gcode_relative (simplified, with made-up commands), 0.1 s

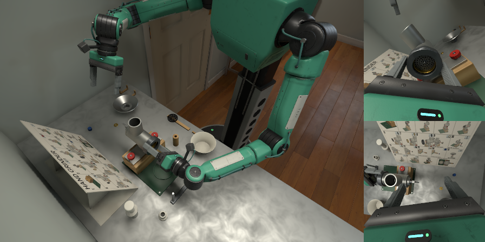R 672 -131 344, 40 22 -89, 50 -87 1, 93. L 614 84 159, 26 -97 -1, -62 -16 -77, 80. Base. Camera 788 507 864, -38 -51 -77, -81 58 2

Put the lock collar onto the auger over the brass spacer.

T2 G91 G1 X0.0 Y0.0 Z0.1 A3.0 B-10.4 C-0.3 S69.4
